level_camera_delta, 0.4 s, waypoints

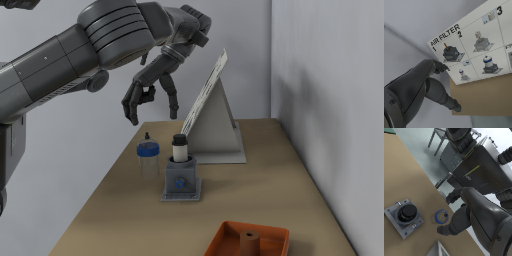R -95 204 870, 0 100 0, -94 0 -34, 75, tips 15 2 124, 24 92 125, 6 92 125, -10 40 65, -21 39 59. L -105 119 1295, 0 100 0, -97 0 -23, 96, tips 15 12 123, 21 -106 124, 4 -106 125, -13 -107 122, -28 -104 102. Base. Camera 357, -1 26 97, 100 4 0

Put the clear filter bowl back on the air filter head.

R478523523499440499501t500500500i500501500m500500500r500500501l500500500 L499500500500500500500 B500500500
